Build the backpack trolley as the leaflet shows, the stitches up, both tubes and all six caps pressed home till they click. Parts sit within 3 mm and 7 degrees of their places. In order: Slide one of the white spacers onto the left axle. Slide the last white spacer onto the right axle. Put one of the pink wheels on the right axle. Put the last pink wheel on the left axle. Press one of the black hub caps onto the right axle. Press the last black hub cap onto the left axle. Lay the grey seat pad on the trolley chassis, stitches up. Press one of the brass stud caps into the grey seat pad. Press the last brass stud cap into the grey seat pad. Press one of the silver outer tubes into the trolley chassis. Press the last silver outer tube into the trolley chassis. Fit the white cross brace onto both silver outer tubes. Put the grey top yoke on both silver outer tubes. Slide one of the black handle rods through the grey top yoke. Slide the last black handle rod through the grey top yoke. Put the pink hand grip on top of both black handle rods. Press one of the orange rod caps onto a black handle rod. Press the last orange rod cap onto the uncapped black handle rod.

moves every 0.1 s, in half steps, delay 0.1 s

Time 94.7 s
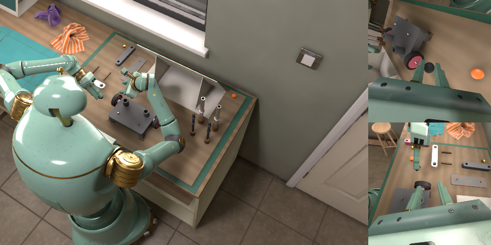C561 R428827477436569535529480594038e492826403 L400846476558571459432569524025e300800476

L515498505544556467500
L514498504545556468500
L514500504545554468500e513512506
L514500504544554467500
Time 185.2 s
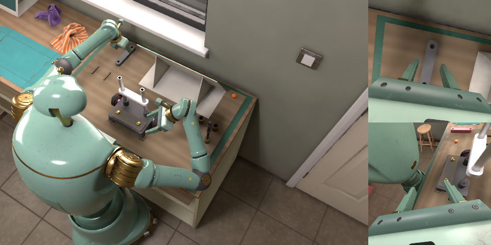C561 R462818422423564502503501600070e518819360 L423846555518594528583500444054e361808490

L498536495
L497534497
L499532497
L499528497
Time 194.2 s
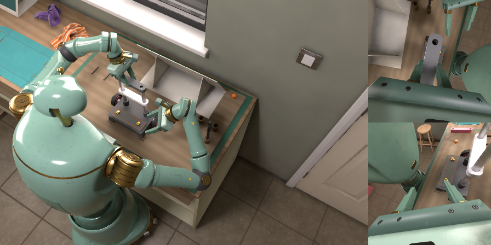C561 R462818422423564502503501600070e518819361 L446792460527595483448499415032e375781492

hold
hold
L501500498499502497500
hold
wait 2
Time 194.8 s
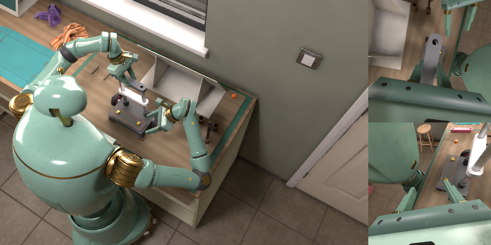C561 R462818422423564502503501600070e518819361 L447792460528594482447500415032e375782492

hold
L500500500
L500504500
L500508500
L499508497
L499506497
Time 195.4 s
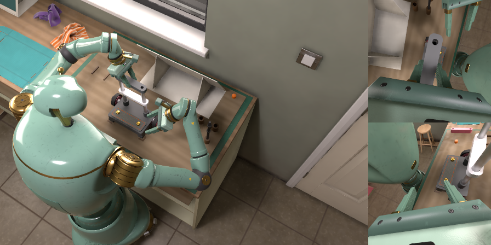C561 R462818422423564502503501600070e518819361 L447794460528594482447500415032e375783492

hold
L500500500
L500500500
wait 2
L498502499
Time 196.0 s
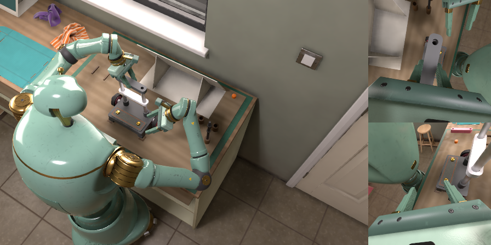C561 R462818422423564502503501600070e518819361 L447794460528594482447500415032e375784492

L498504499
L500506500
L501506498
hold
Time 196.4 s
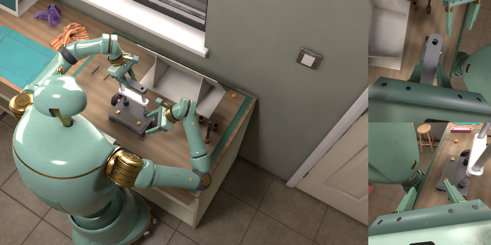C561 R462818422423564502503501600070e518819361 L447795460528594482447500415032e375785492

hold
hold
L500502500500500500514
L500502500500500500513
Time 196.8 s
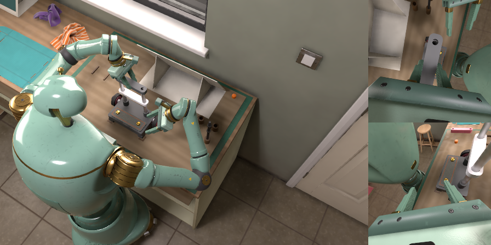C561 R462818422423564502503501600070e518819361 L447796460529594482447500415036e375786492

hold
hold
R506498501502500496464 L498490499
R521494503501498489500 L498476499
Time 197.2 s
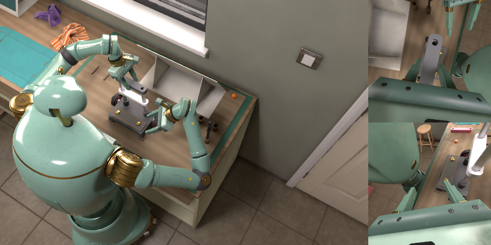C561 R462818422423564502503501600068e518819361 L447796460529594482447500415045e375786492

R539488507500496480500 L495460502
R556484513503494470500 L486448507
R567482518503494464500 L466452522
R573478518502494461500 L440472540
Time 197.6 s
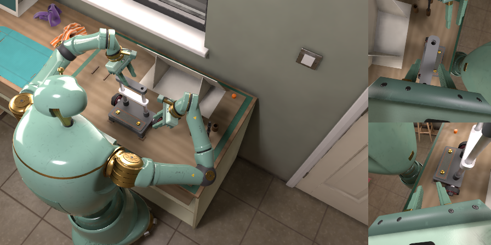C561 R473815424437578501500499600034e524807364 L444786462529594482447500415045e372777493

R574478516501494461500 L417488556
R572478516502492461500 L405494562
R573478514502492461500 L405498562501500503500
R577476514502494461500 L408504561e396496505
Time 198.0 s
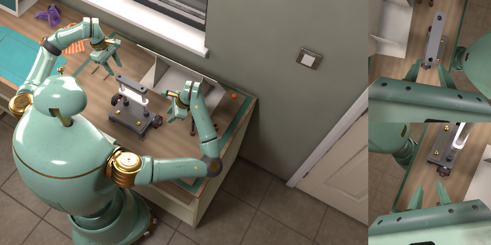C561 R489811428460592499494498600034e528792366 L426785474529594482448500415045e353777497

R577476514502494461500 L412516558504500506500e406500499
R576476513501492463500 L418532555505500509500
R571474513501492463500 L425552549508500512500
R563476511502494468500e500444500 L432572543511500518500
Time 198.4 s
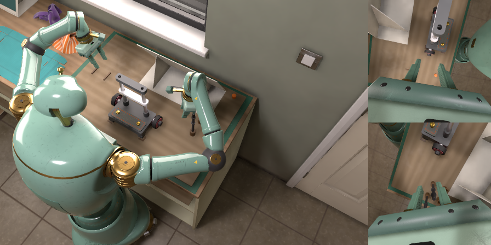C561 R505806431486599499489500599034e529779367 L409791486525596485448500415045e335780496

R547482508503496475500e499458497 L439586536514500522500
R532490506501498483500e498470499 L444596531515500525500
R516494503501498489500 L450594528515500525500
R506498501 L454584527514500522500
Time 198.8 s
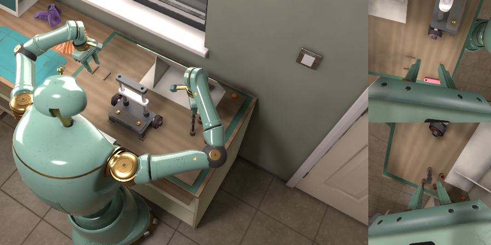C561 R513804433499600499486500599034e529772367 L397810493509600495448500415045e326787493

L464562521510500518500
L476540513508500512500
L488520508
L495508502
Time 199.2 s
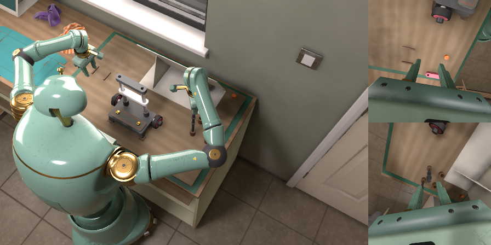C561 R513804433499600500486500599034e529772366 L391820496500600500448500415045e323791492

R498498499
hold
hold
R499514497
R499528497
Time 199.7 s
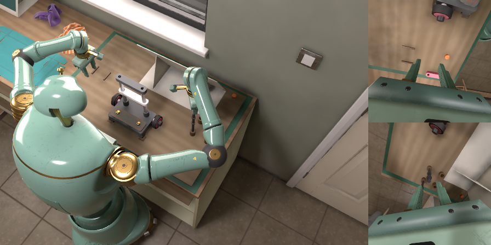C561 R513804433500600500486500599034e529772366 L391820496500600501448500415045e323792492

R497536497501500503500
R496536498
R498534499
R499530497
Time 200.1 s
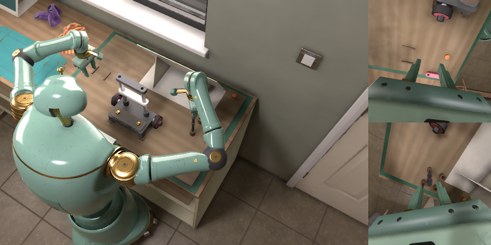C561 R513811432498600500486500599034e529777365 L391820496500600500448500415045e323792492

R501528498
R500528500
R500522500
R500516500
